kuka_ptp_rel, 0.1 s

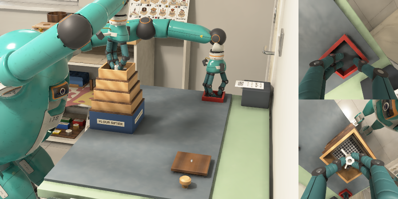R joints 145 47 -74 102 124 -96 -54, 377 5 230, -2 0 -100, -81 59 1, 10, tips 0 -13 145, 12 14 146, -12 14 146. L joints 119 56 -101 38 -63 82 50, 690 354 32, 5 -5 -100, 71 70 0, 22, tips 0 20 145, 12 -19 146, -12 -18 147. Torso joints 381. Base. Camera 832 -1354 688, -23 90 -38, 97 25 1

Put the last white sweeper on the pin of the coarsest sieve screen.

R: PTP_REL {A1 -0.43, A2 0.07, A3 -0.08, A4 0.70, A5 -0.37, A6 0.48, A7 0.32}
R: GRIP(0.0)
L: GRIP(21.9)
